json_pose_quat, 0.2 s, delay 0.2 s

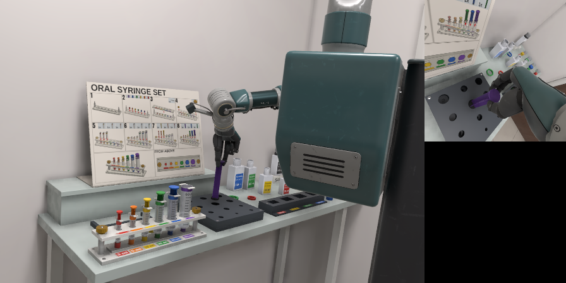R 464 -357 175, 0 1 -100, 24 -97 -1, 19, tips 15 29 124, 24 63 126, 6 64 125, -10 40 63, -21 39 56. Base. Camera -87 645 411, 50 -85 -15, -85 -52 10
{"arm": {"position": [0.464, -0.357, 0.175], "rotation": [0.003, -0.993, -0.119, 0.000], "gripper": 0.019, "thumb": [0.015, 0.029, 0.124], "index": [0.024, 0.063, 0.126], "middle": [0.006, 0.064, 0.125], "ring": [-0.010, 0.040, 0.063], "little": [-0.021, 0.039, 0.056]}, "base": [0.000, 0.000, 0.000]}

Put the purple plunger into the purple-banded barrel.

{"arm": {"position": [0.459, -0.320, 0.248], "rotation": [0.004, -0.993, -0.119, 0.001], "gripper": 0.004, "thumb": [0.016, 0.039, 0.122], "index": [0.023, 0.056, 0.124], "middle": [0.006, 0.059, 0.123], "ring": [-0.010, 0.040, 0.059], "little": [-0.021, 0.040, 0.053]}}
